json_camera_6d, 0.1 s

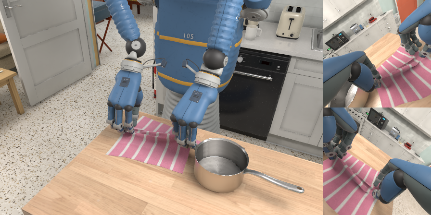R -124 72 1111, 0 82 57, -34 54 -77, 15, tips 27 55 197, 37 96 199, 7 97 199, -22 99 194. L 84 117 1018, -1 82 58, 55 -48 68, 0, tips 25 -62 198, 36 -84 201, 8 -81 198, -22 -81 194. Camera 737, 1 -82 -57
{"right": {"position": [-0.124, 0.072, 1.111], "rotation": [0.940, 0.194, -0.281, -0.341, 0.540, -0.770], "gripper": 0.015, "thumb": [0.027, 0.055, 0.197], "index": [0.037, 0.096, 0.199], "middle": [0.007, 0.097, 0.199], "ring": [-0.022, 0.099, 0.194]}, "left": {"position": [0.084, 0.117, 1.018], "rotation": [-0.834, -0.322, 0.447, 0.551, -0.478, 0.684], "gripper": 0.000, "thumb": [0.025, -0.062, 0.198], "index": [0.036, -0.084, 0.201], "middle": [0.008, -0.081, 0.198], "ring": [-0.022, -0.081, 0.194]}}

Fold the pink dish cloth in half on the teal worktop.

{"right": {"position": [-0.124, 0.074, 1.112], "rotation": [0.940, 0.194, -0.281, -0.341, 0.540, -0.770], "gripper": 0.021, "thumb": [0.027, 0.052, 0.198], "index": [0.037, 0.098, 0.200], "middle": [0.007, 0.099, 0.199], "ring": [-0.022, 0.099, 0.194]}, "left": {"position": [0.084, 0.117, 1.018], "rotation": [-0.834, -0.322, 0.447, 0.551, -0.479, 0.683], "gripper": 0.000, "thumb": [0.030, -0.097, 0.185], "index": [0.035, -0.062, 0.192], "middle": [0.008, -0.074, 0.195], "ring": [-0.022, -0.082, 0.194]}}
